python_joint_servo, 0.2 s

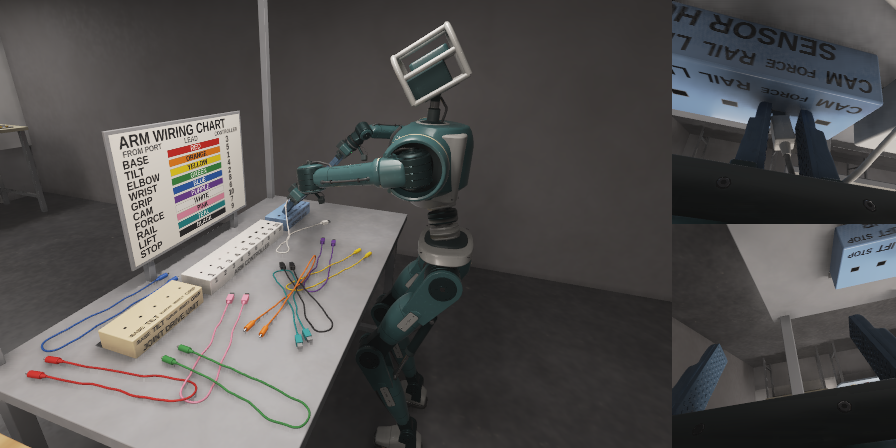R joints 50 84 -47 129 60 -66 48, 461 -345 206, 64 0 -77, 0 100 0, 110. L joints 78 -1 -99 72 43 -71 85, 571 -80 66, 61 -1 -80, 2 100 0, 23. Torso joints 406. Base. Camera -37 1204 598, 27 -88 -39, -95 -30 3
right.servo_j([0.879, 1.461, -0.829, 2.243, 1.049, -1.155, 0.841])
right.gripper.move(0.110)
left.servo_j([1.367, -0.025, -1.729, 1.262, 0.756, -1.242, 1.485])
left.gripper.move(0.023)
torso.move(0.406)
base.move(0.000, 0.000, 0.000)

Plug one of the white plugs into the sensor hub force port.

right.servo_j([0.880, 1.457, -0.828, 2.239, 1.049, -1.158, 0.839])
left.servo_j([1.362, -0.029, -1.730, 1.246, 0.761, -1.234, 1.476])
left.gripper.move(0.030)
